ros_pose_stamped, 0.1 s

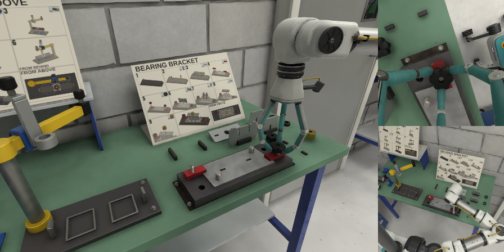R 480 -201 884, 0 0 -100, -61 79 0, 33, tips 0 -22 198, 21 10 199, -21 12 198. Base. Camera 142 244 1225, 80 -39 -46, -47 -88 -6
pose: {position: {x: 0.4797, y: -0.2008, z: 0.8842}, orientation: {x: 0.323, y: -0.946, z: -0.002, w: 0.000}}
gripper: {position: 0.0332}
thumb: {thumb_x: 0.0000, thumb_y: -0.0221, thumb_z: 0.1976}
index: {index_x: 0.0207, index_y: 0.0099, index_z: 0.1985}
middle: {middle_x: -0.0205, middle_y: 0.0124, middle_z: 0.1985}
base: {forward: 0.0000, left: 0.0000, turn_left: 0.000}

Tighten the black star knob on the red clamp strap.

pose: {position: {x: 0.4798, y: -0.2004, z: 0.8850}, orientation: {x: 0.011, y: -1.000, z: 0.002, w: -0.001}}
gripper: {position: 0.0183}
thumb: {thumb_x: 0.0000, thumb_y: 0.0063, thumb_z: 0.1873}
index: {index_x: -0.0184, index_y: -0.0090, index_z: 0.1805}
middle: {middle_x: 0.0165, middle_y: -0.0107, middle_z: 0.1805}
base: {forward: -0.0002, left: 0.0000, turn_left: 0.000}
